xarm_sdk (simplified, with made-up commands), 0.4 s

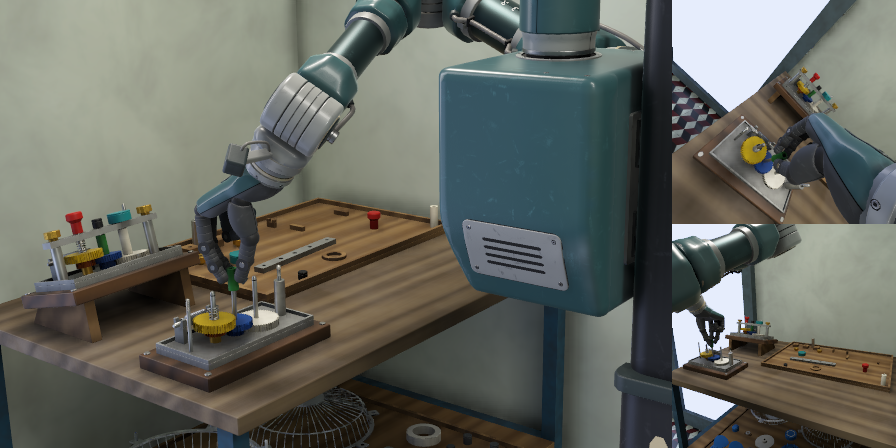R 441 69 107, 2 -6 -100, 99 14 1, 5, tips 15 36 124, 24 55 125, 6 56 125, -10 41 61, -22 40 55. Camera -471 956 518, 62 -74 -27, -77 -64 -3
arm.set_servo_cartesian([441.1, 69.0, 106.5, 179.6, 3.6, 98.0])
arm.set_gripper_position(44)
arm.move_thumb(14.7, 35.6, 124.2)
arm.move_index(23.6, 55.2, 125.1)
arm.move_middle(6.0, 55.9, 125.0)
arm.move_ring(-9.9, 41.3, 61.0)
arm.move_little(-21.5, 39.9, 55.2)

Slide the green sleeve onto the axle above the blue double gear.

arm.set_servo_cartesian([441.3, 68.2, 103.3, 179.6, 3.6, 98.1])
arm.set_gripper_position(0)
arm.move_thumb(14.4, 39.6, 123.2)
arm.move_index(23.6, 53.5, 125.1)
arm.move_middle(5.7, 54.3, 124.3)
arm.move_ring(-9.9, 41.4, 61.0)
arm.move_little(-21.3, 39.9, 55.1)
